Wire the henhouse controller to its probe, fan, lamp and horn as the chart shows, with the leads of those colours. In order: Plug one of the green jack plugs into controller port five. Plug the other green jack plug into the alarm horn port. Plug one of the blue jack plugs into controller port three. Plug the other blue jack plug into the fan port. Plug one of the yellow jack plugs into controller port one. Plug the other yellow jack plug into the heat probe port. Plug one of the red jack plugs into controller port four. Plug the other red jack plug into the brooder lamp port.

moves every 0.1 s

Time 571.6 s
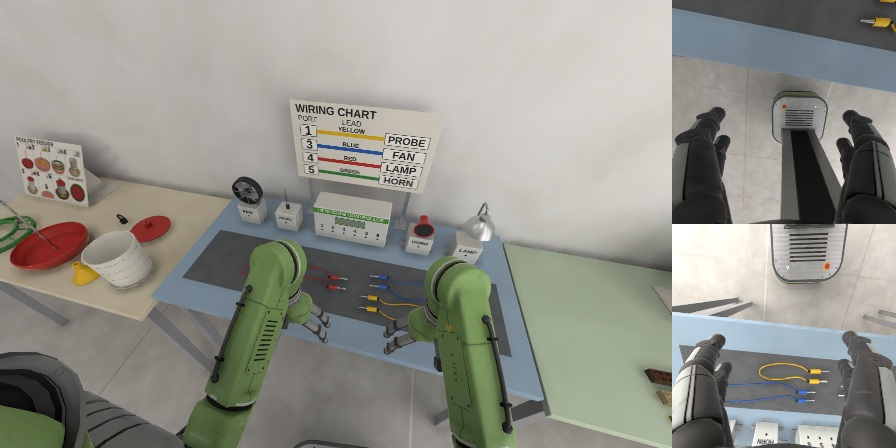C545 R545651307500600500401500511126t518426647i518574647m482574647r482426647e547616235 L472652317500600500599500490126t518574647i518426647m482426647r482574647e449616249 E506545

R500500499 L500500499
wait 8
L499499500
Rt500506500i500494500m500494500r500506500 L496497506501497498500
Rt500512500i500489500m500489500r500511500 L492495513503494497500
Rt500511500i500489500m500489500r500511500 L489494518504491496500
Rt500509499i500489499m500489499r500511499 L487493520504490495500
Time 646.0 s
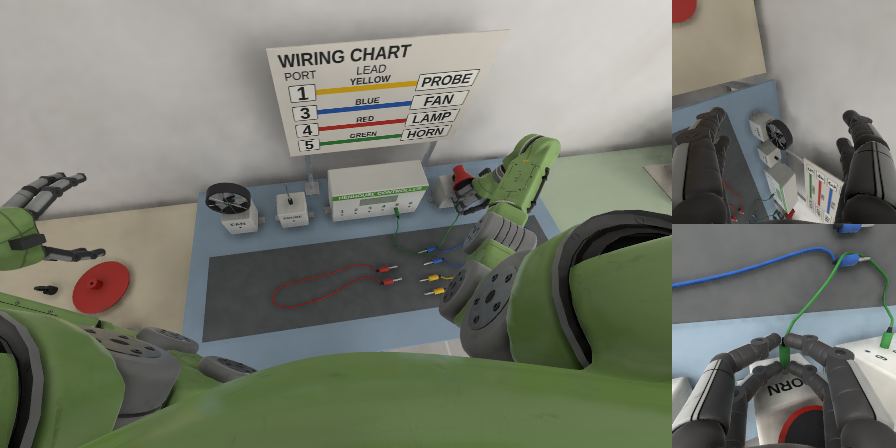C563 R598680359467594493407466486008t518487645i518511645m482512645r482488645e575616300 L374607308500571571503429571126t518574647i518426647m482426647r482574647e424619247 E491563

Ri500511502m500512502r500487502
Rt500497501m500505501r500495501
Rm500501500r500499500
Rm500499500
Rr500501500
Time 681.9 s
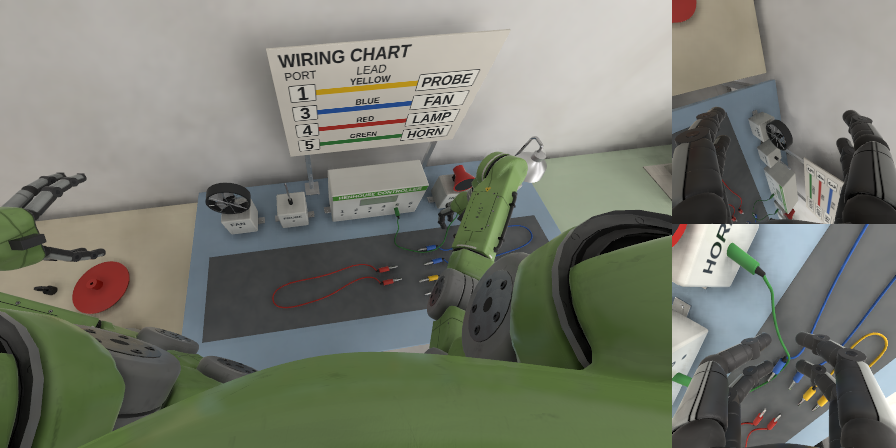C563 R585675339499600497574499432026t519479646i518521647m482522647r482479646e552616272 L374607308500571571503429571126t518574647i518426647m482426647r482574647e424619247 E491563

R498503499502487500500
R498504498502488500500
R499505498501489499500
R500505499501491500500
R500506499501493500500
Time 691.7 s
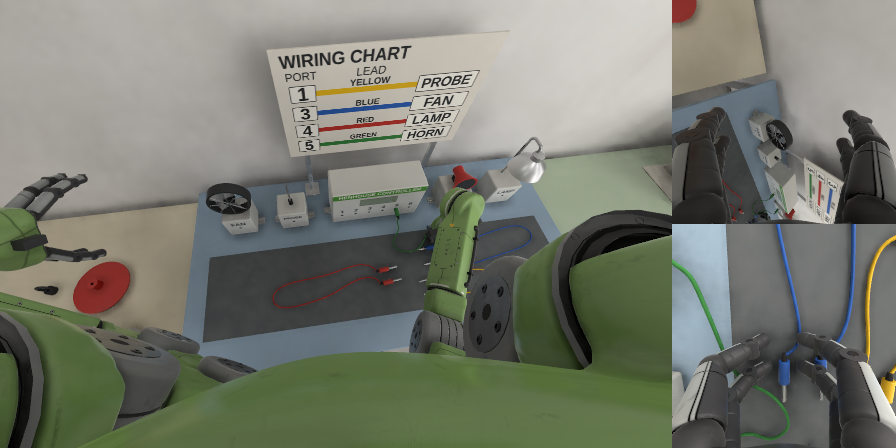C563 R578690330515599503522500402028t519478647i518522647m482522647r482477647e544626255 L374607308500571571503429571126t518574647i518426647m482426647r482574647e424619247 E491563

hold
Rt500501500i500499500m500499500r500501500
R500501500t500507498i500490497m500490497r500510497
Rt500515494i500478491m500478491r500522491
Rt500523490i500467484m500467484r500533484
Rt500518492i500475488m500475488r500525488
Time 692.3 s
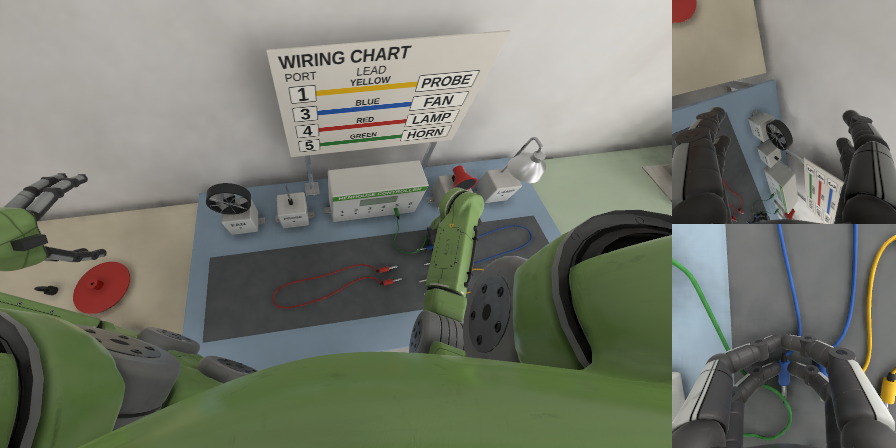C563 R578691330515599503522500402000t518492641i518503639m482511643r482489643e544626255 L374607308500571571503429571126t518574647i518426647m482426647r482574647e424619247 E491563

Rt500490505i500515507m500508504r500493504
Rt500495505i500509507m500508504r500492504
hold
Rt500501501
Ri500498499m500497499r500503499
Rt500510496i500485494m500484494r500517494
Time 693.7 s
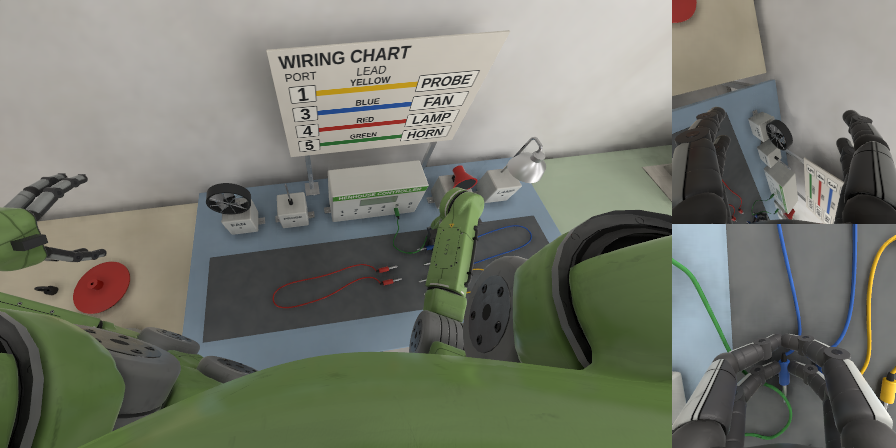C563 R578690331515599503522500402000t519493644i518503643m482511645r482488645e544626256 L374607308500571571503429571126t518574647i518426647m482426647r482574647e424619247 E491563

Ri500485492m500479490r500521490
Rt500511495i500486493m500480491r500520491
hold
Rt500510495i500487493m500481491r500519491
Rt500510496i500487494m500482492r500519492
Rt500509496i500488495m500483493r500517493
Rt500508496i500489495m500484493
Rt500508497i500490495m500485494r500516494
Rt500507497i500491496m500486495r500514495
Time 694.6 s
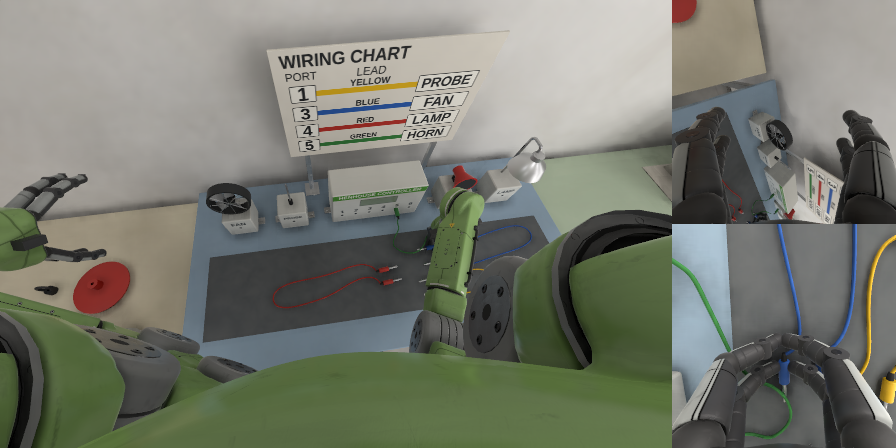C563 R578690331515599503522500402000t519493645i518504644m482511645r482488646e544626256 L374607308500571571503429571126t518574647i518426647m482426647r482574647e424619247 E491563

Rt500506497i500493496m500488495r500513495
Rt500497502i500507503m500500502r500501501
Rr500502501
hold
Rm500498500
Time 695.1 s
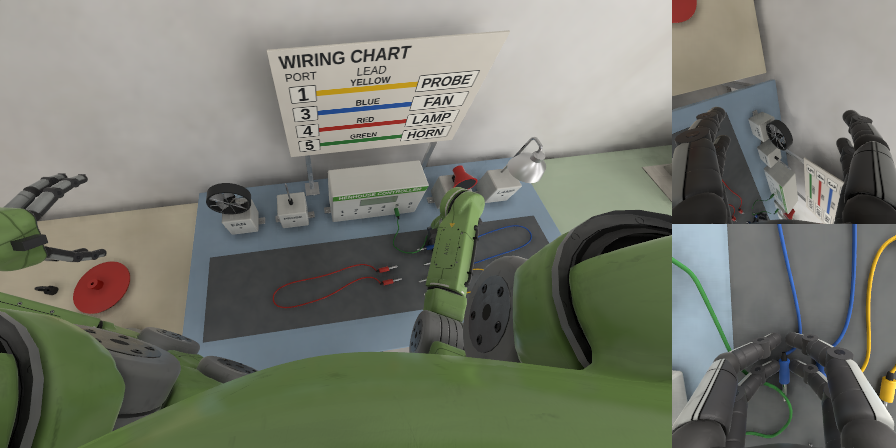C563 R578690331515599503522500402004t519490647i518510647m482513647r482487647e544626256 L374608308500571571503429571126t518574647i518426647m482426647r482574647e424619247 E491563

Rt500499500m500497500r500504500e500507499
R502501499500498500500r500504499
R503500499500495500500m500496499
R505499499500491500500
R505498499500486499500r500505499
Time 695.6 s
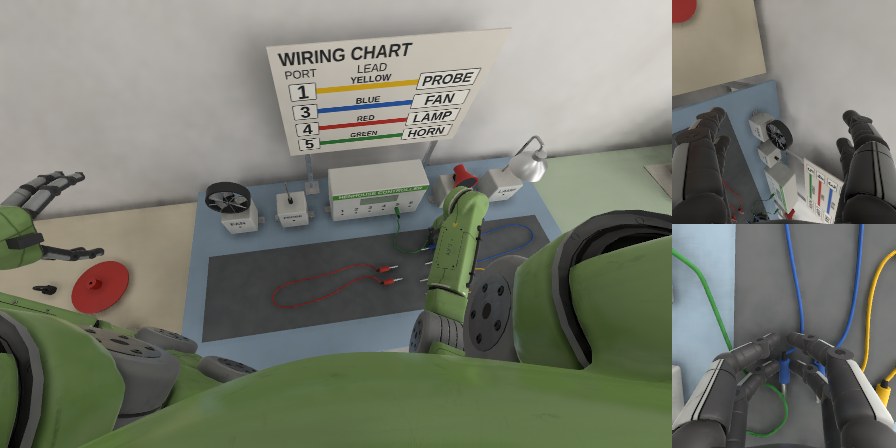C563 R579688331514599505531500405005t519489647i518510647m482513648r482487648e544626255 L374606308500571571503429571126t518574647i518426647m482426647r482574647e424618247 E491563

R505498498500484500500m500495498r500505498
R505497498500483500500
R505497498500484500500r500506498
R503496498500484500500r500506498
R503494496500487500500m500494498r500506498
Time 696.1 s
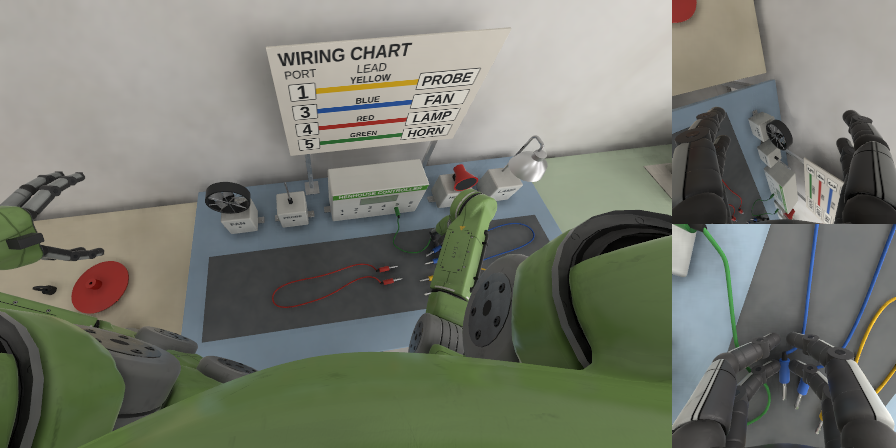C563 R581687330513599509557500418005t519489647i518510647m482513648r482488648e543625254 L374606308500571571503429571126t518574647i518426647m482426647r482574647e424618247 E491563

R503491495500491500500m500494497r500506497
R502488495r500507497
R500483495500500500500m500493497
R500500499500500500500m500493497r500507497
hold
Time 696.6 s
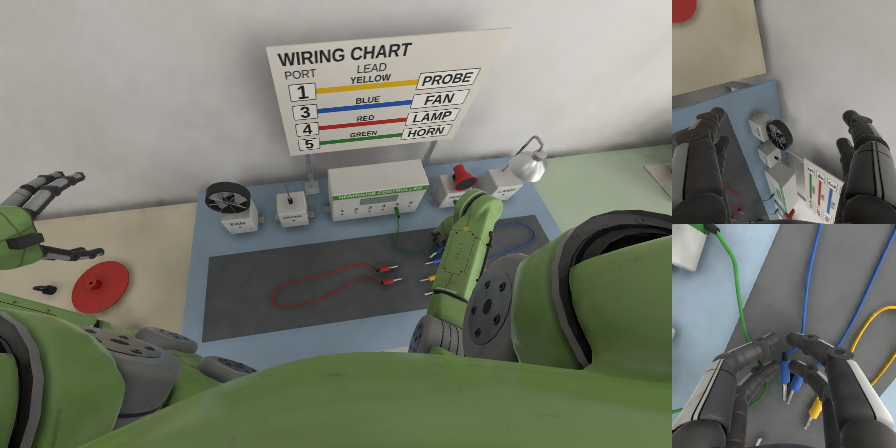C563 R582684329512599510562500421005t519489647i518510647m482513647r482488647e543624253 L374606308500571571503429571126t518574647i518426647m482426647r482574647e424618247 E491563

Rm500492497
hold
Rr500508497
Rm500491497
hold
Rm500491496r500508496
Rm500491496
Rr500509496
Rm500491497
Rm500490497
hold
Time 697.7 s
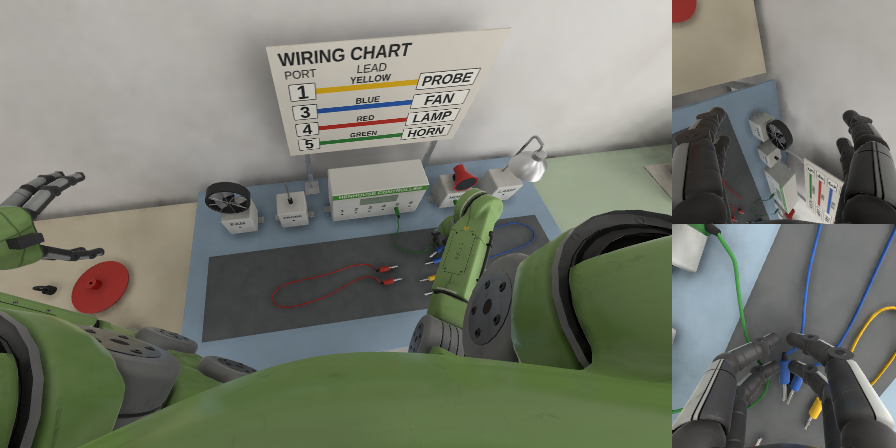C563 R582684329512599510562500421005t519489647i518510647m482512647r482488646e543624253 L374606308500571571503429571126t518574647i518426647m482426647r482574647e424618247 E491563

Rm500490496r500510497
hold
hold
Rr500511496
hold
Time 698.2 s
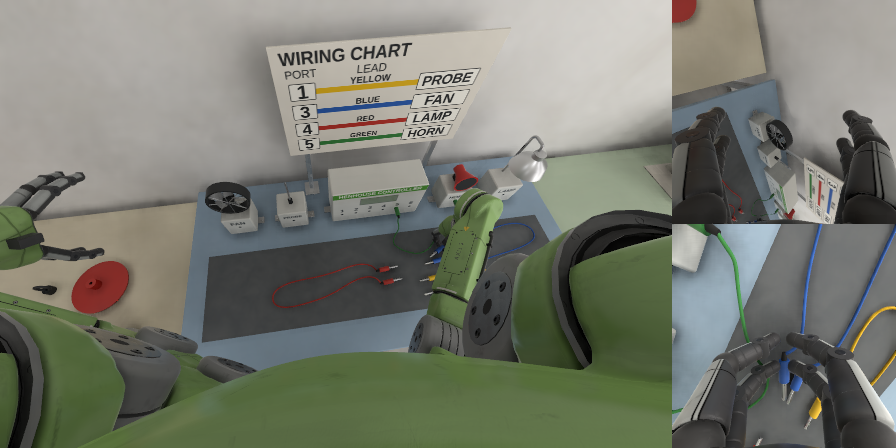C563 R582684329512599510562500421005t519489647i518510647m482512647r482488647e543624253 L374606308500571571503429571126t518574647i518426647m482426647r482574647e424618247 E491563

R499498502m500490496
R499494507500502500500m500489495r500512496
R499490512500505500500r500512495
R498489512500508500500
R496489511500510501500
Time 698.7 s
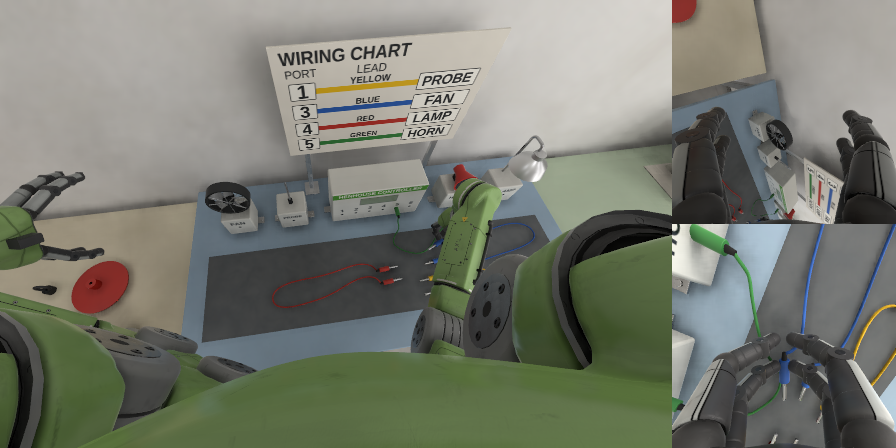C563 R581681334513599508555500416005t519489647i518510647m482512647r482488647e544624256 L374606308500571571503429571126t518574647i518426647m482426647r482574647e424618247 E491563

R494490510500512501500r500512495
R493490510500513500500
R493491509500514500500m500488495
R493492508500514500500
R492493506500515501500r500513495
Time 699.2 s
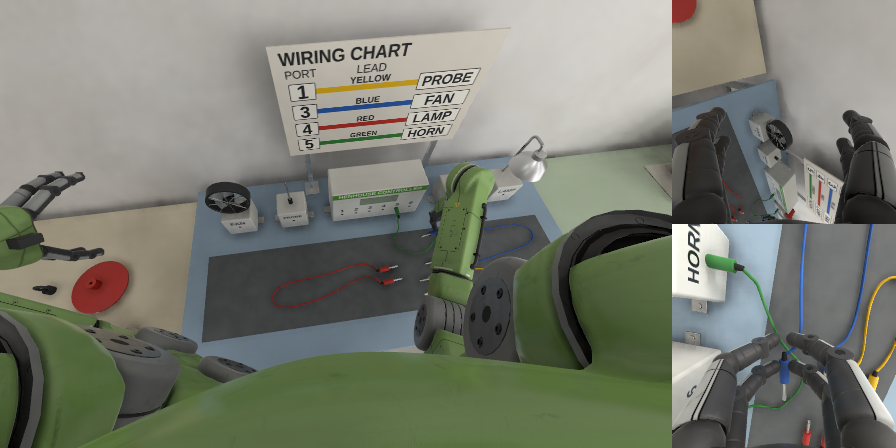C563 R577676339515599505533500406005t519489647i518510647m482512647r482488647e546623262 L374606308500571571503429571126t518574647i518426647m482426647r482574647e424618247 E491563

R491494504500516501500
R490494504500516500500
R489495503500516500500
R489495503501517500500m500487494r500513494
R488496502501518501500
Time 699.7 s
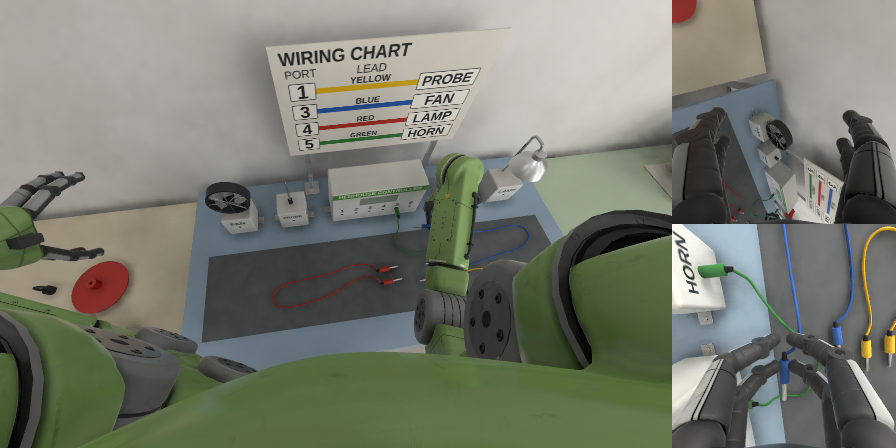C563 R571673341515599501504501400005t519489647i518510647m482512647r482488647e546622265 L374606308500571571503429571126t518574647i518426647m482426647r482574647e424618247 E491563

R487496501500518501500
R486496500500518500500
R485496501500519500500
R484496500500519501500r500513494
R484496500500519501500m500486494
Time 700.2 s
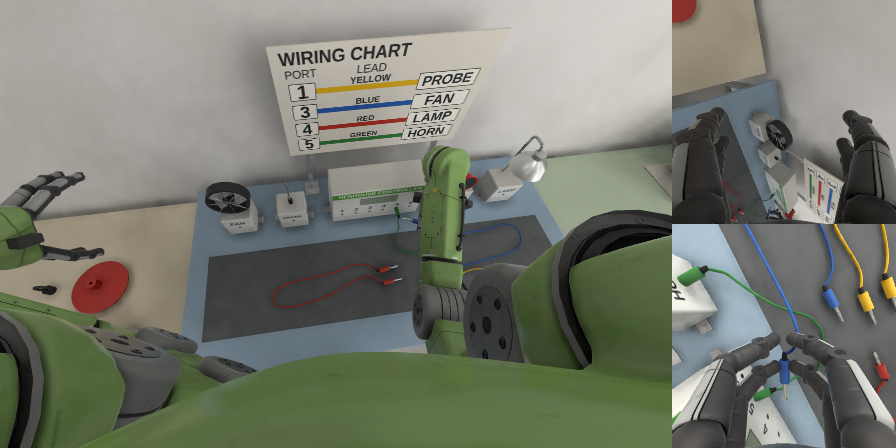C563 R563672341514599496470501405005t519489647i518510647m482512647r482489647e546622268 L374606308500571571503429571126t518574647i518426647m482426647r482574647e424618247 E491563

R483497499500519501500r500514494
R483498498500519501500
R483499497500519500500
R483500496500519500500
R482500496500518501500
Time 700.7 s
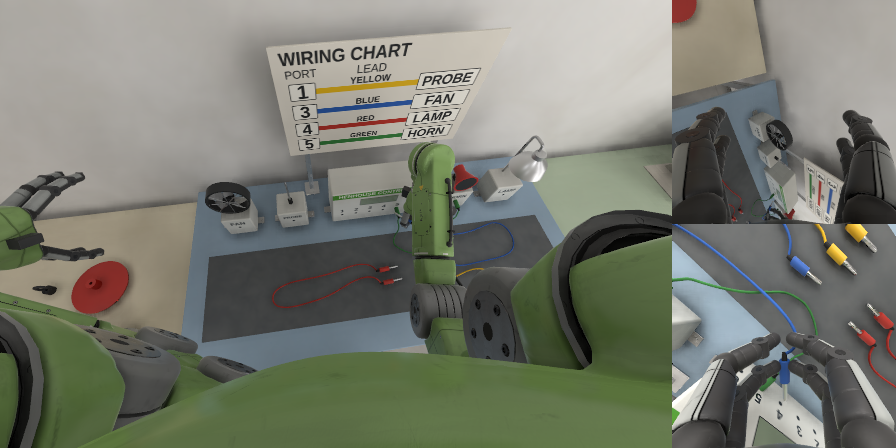C563 R554671340512599492439501421005t519489647i518510647m482512647r482489647e544623269 L374606308500571571503429571126t518574647i518426647m482426647r482574647e424618247 E491563

R482500497500518501500m500485494
R482500497500518501500
R482501496500518501500
R482502496500518501500
R482501496500517500500e498498500
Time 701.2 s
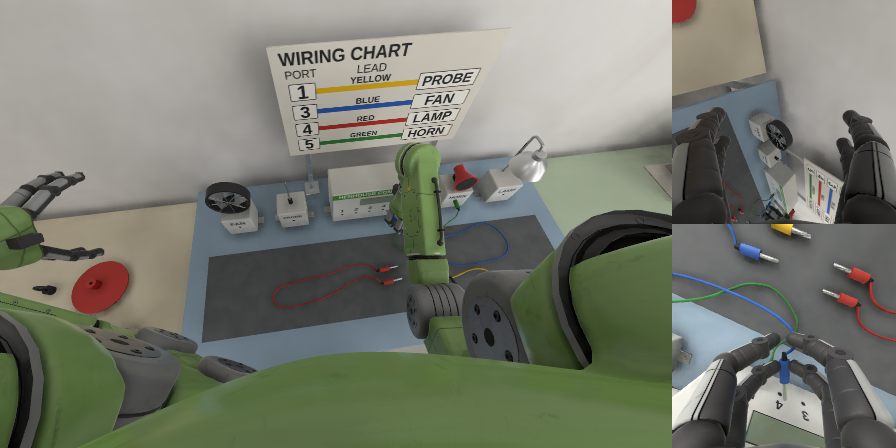C563 R544672339508599489417500444005t519489647i518510647m482512647r482489647e543624270 L374606308500571571503429571126t518574647i518426647m482426647r482574647e424618247 E491563

R482501497500516501500
R482503497500516501500r500515494
R483504496500516501500
R483504496500515500500m500484493
R484505496500514500500
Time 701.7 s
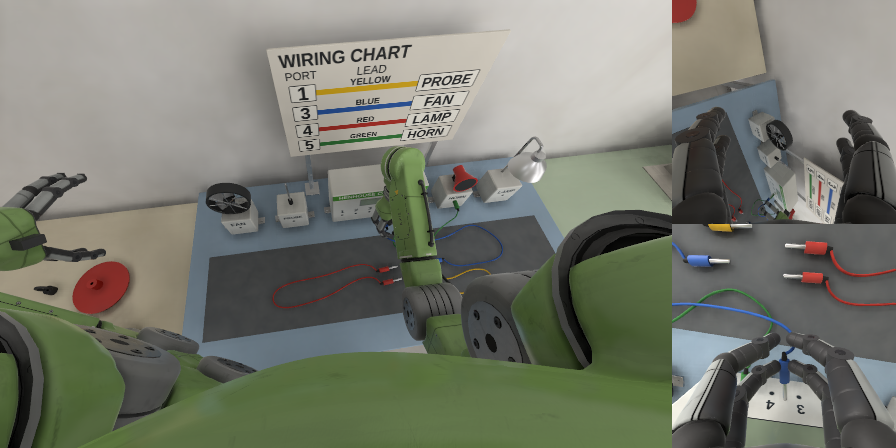C563 R535675337505599487405501469005t519489647i518510647m482512647r482488647e542626270 L374607308500571571503429571126t518574647i518426647m482426647r482574647e424619247 E491563

R484505497500513501500
R484506498500510501500
R483508498500507501500
R485511500m500484493
R489514502
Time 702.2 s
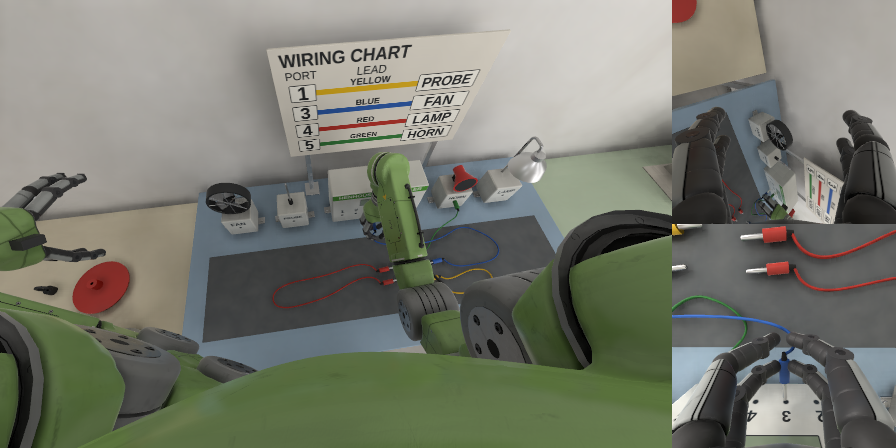C563 R527679337502599486402500482005t519489647i518510647m482512647r482488647e541630270 L374607308500571571503429571126t518574647i518426647m482426647r482574647e424619247 E491563

R494511502r500516493
R498505500
R500501499501500500500
Rm500483493
hold
